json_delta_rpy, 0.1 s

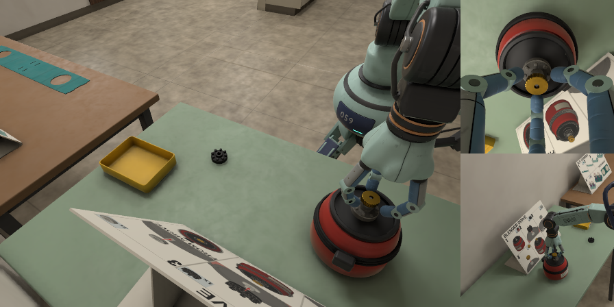R 472 303 155, 0 0 -100, 83 55 0, 38, tips 0 -27 147, 23 14 146, -23 13 146. Camera 804 402 537, -37 -60 -71, -83 56 -4

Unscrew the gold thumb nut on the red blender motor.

{"arm": {"rotation": {"roll": 0.0, "pitch": 0.0, "yaw": -1.1}}}
